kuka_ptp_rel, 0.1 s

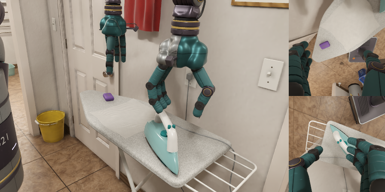R joints -16 55 15 83 -37 58 -105, 710 121 1104, 0 -1 -100, -91 42 -1, 91, tips 0 -69 232, 37 51 234, 0 51 234, -37 51 234. L joints 10 12 -31 120 -15 37 61, 424 555 1126, 0 0 -100, 0 -100 0, 202, tips 0 120 232, 37 -117 234, 0 -117 234, -37 -117 234. Torso joints 244. Camera 611 -591 1427, -2 92 -38, 100 4 4

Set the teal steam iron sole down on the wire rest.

R: PTP_REL {A1 0.06, A2 0.32, A3 0.68, A4 0.21, A5 -0.80, A6 0.06, A7 -2.84}
R: GRIP(76.9)
R: SET_thumb({thumb_x 0.0, thumb_y 3.2, thumb_z 0.0})
R: SET_index({index_x 0.0, index_y -3.6, index_z 0.0})
R: SET_middle({middle_x 0.0, middle_y -3.6, middle_z 0.0})
R: SET_ring({ring_x 0.0, ring_y -3.6, ring_z 0.0})
